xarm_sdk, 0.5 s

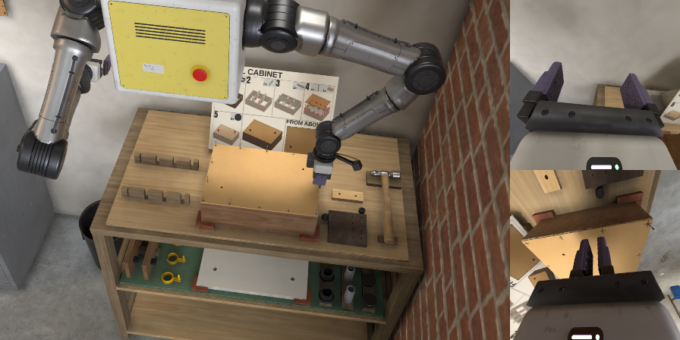R 57 -400 183, 0 0 -100, -100 0 0, 12. L 249 342 392, 97 5 -22, 3 -100 -8, 94. Base. Camera -1106 -267 1416, 69 4 -73, 11 -99 5
right.set_servo_cartesian([57.0, -400.4, 182.8, -179.9, -0.1, -89.8])
right.set_gripper_position(108)
left.set_servo_cartesian([248.6, 342.2, 391.9, -159.3, -76.5, -18.6])
left.set_gripper_position(850)
base.move(0.0, 0.0, 0.0)

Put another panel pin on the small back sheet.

right.set_servo_cartesian([-9.6, -485.5, 181.5, -180.1, -0.1, -89.8])
right.set_gripper_position(117)
left.set_servo_cartesian([248.6, 342.2, 391.8, -159.3, -76.5, -18.5])
base.move(0.0, 0.1, 0.0)
